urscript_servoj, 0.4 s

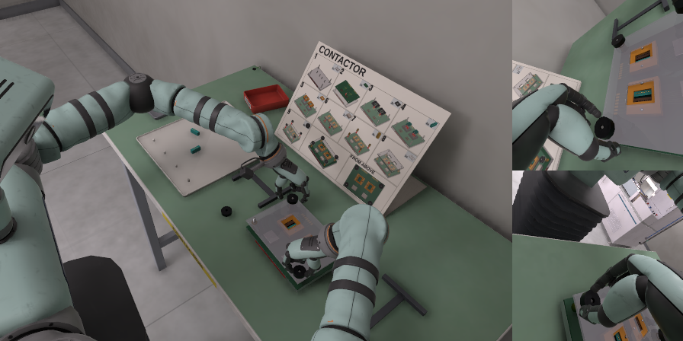R joints 78 51 -57 77 155 -113 -51, 510 -157 922, 0 2 -100, -65 76 2, 12, tips 12 22 104, 14 55 105, 5 37 53. L joints 92 42 -78 80 94 -55 33, 615 21 917, 0 0 -100, -71 70 0, 27, tips 13 -12 105, 12 -66 106, 6 -36 62. Torso joints 205. Base. Camera 211 -488 1647, 36 61 -70, 86 -51 0
servoj([1.3547, 0.8853, -1.0000, 1.3412, 2.7095, -1.9705, -0.8964]) # right
rq_move(218) # right
set_thumb([0.012, 0.022, 0.104]) # right
set_index([0.014, 0.055, 0.105]) # right
set_middle([0.005, 0.037, 0.053]) # right
servoj([1.6130, 0.7255, -1.3635, 1.4040, 1.6472, -0.9656, 0.5767]) # left
rq_move(169) # left
set_thumb([0.013, -0.012, 0.105]) # left
set_index([0.012, -0.066, 0.106]) # left
set_middle([0.006, -0.036, 0.062]) # left
set_torso([0.205])
set_base([0.000, 0.000, 0.0000])

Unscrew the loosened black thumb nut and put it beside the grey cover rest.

servoj([1.3592, 0.8815, -1.0043, 1.3317, 2.7188, -1.9816, -0.8954]) # right
rq_move(255) # right
set_thumb([0.013, 0.036, 0.100]) # right
set_index([0.014, 0.043, 0.101]) # right
servoj([1.6123, 0.7250, -1.3630, 1.4017, 1.6487, -0.9652, 0.5740]) # left
rq_move(168) # left
set_base([0.000, 0.000, 0.0002])
